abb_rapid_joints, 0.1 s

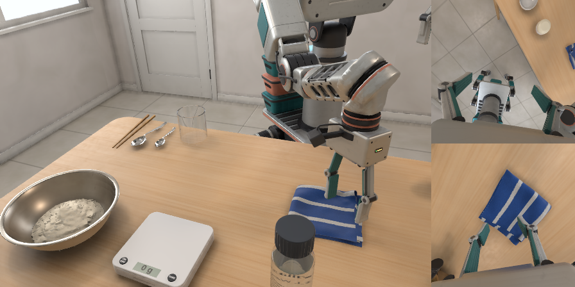R joints 54 9 10 61 121 141 16, 681 -442 52, 3 -3 -100, -100 -7 -3, 75. L joints 120 7 -102 89 -94 99 -132, 495 -19 284, 0 0 -100, 0 -100 0, 144. Torso joints 251. Camera 1090 -860 534, -81 28 -52, 37 93 -7
T_ROB_R: MoveAbsJ [54.1,9.2,10.5,61.2,121.4,141.0,16.3], vmax, fine, tool0;
T_ROB_R: g_MoveTo 75.1;
T_ROB_L: MoveAbsJ [119.9,6.9,-102.3,89.3,-94.3,98.8,-132.3], vmax, fine, tool0;
T_ROB_L: g_MoveTo 144.0;
Set_torso [251.3];

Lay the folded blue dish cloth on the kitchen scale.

T_ROB_R: MoveAbsJ [51.8,11.4,7.4,65.2,123.1,143.1,4.3], vmax, fine, tool0;
T_ROB_R: g_MoveTo 71.1;
